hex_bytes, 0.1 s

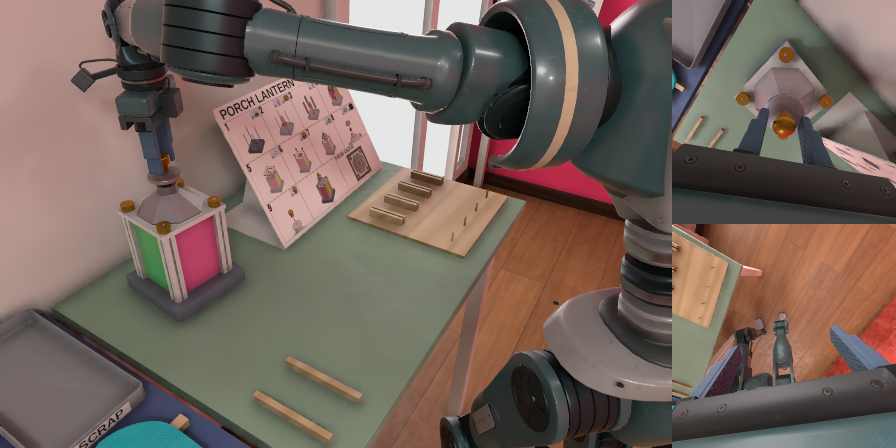R 580 243 911, 0 100 0, 99 0 15, 110. L -276 368 734, 0 100 0, 9 0 100, 38. Base. Camera 614, 0 55 83, 100 0 0

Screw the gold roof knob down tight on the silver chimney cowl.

80080080080080080000080B7FF807801800587A83800800800
